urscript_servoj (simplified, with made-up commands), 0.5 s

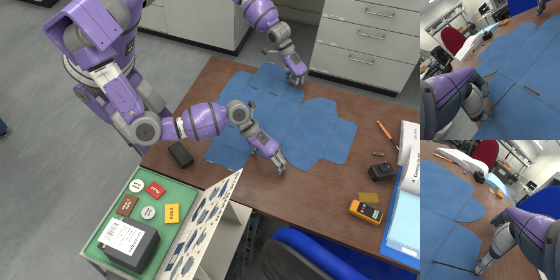R joints 63 16 -45 81 1 -69 54, 620 -100 759, 10 -2 -100, 98 -19 10, 96, tips 16 -13 123, 21 105 124, 4 107 126, -13 107 121. L joints 75 54 -69 80 63 -32 8, 585 286 751, 5 -2 -100, -94 35 -5, 0, tips 1 -26 119, 20 -36 72, 6 -43 75, -10 -41 66. Torso joints 410. Base. Camera 768 -765 1771, -29 52 -80, 90 44 -4
right: servoj([1.0963, 0.2826, -0.7837, 1.4061, 0.0231, -1.2111, 0.9439])
right: rq_move(0)
right: set_thumb([0.016, -0.013, 0.123])
right: set_index([0.021, 0.105, 0.124])
right: set_middle([0.004, 0.107, 0.126])
right: set_ring([-0.013, 0.107, 0.121])
left: servoj([1.3159, 0.9467, -1.2119, 1.3993, 1.1082, -0.5556, 0.1375])
left: rq_move(255)
left: set_thumb([0.001, -0.026, 0.119])
left: set_index([0.020, -0.036, 0.072])
left: set_middle([0.006, -0.043, 0.075])
left: set_ring([-0.010, -0.041, 0.066])
set_torso([0.410])
set_base([0.000, 0.000, 0.0000])

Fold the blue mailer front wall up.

right: servoj([1.0766, 0.2377, -0.8091, 1.4280, -0.0342, -1.2470, 0.9744])
right: set_thumb([0.018, -0.013, 0.123])
right: set_index([0.021, 0.106, 0.125])
left: servoj([1.2868, 1.0201, -1.2050, 1.4261, 1.1726, -0.5231, 0.0804])
left: rq_move(253)
left: set_thumb([0.001, -0.024, 0.119])
set_base([0.000, 0.000, 0.0003])
